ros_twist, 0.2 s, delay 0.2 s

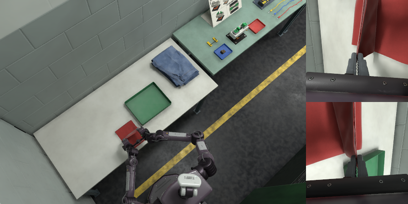R 647 -77 114, 71 8 -70, 70 2 72, 3. L 644 67 121, 72 -6 -70, -70 0 -72, 3. Base. Camera 145 190 2206, 28 -23 -93, -62 -78 1

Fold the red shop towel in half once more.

right_twist: {linear: {x: -0.013, y: 0.001, z: -0.015}, angular: {x: 0.00, y: -0.02, z: 0.00}}
right_gripper: {position: 0.003}
left_twist: {linear: {x: -0.015, y: 0.000, z: -0.015}, angular: {x: 0.02, y: -0.04, z: 0.00}}
left_gripper: {position: 0.006}
cmd_vel: {linear: {x: 0.000, y: 0.000}, angular: {z: 0.00}}
